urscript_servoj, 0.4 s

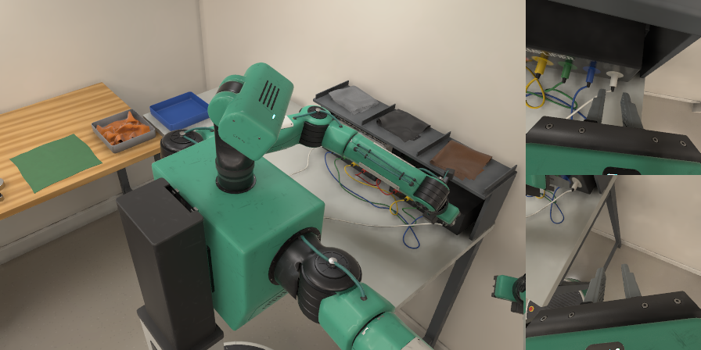R joints 89 96 -93 121 95 -51 -10, 496 -441 1009, 48 33 -81, 55 -83 -1, 26. L joints 84 -6 -99 73 50 -76 88, 677 -170 929, 60 -1 -80, 0 -100 1, 26. Torso joints 644. Base. Camera -343 -571 1891, 49 59 -64, 77 -64 0
servoj([1.5540, 1.6695, -1.6235, 2.1180, 1.6494, -0.8909, -0.1762]) # right
rq_move(194) # right
servoj([1.4719, -0.1040, -1.7286, 1.2719, 0.8644, -1.3186, 1.5356]) # left
rq_move(196) # left
set_torso([0.644])
set_base([0.000, 0.000, 0.0000])

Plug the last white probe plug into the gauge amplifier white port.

servoj([1.5556, 1.6695, -1.6216, 2.1184, 1.6504, -0.8939, -0.1754]) # right
servoj([1.4805, -0.1015, -1.7252, 1.2871, 0.8716, -1.3318, 1.5409]) # left
set_torso([0.643])
set_base([0.000, 0.000, -0.0001])
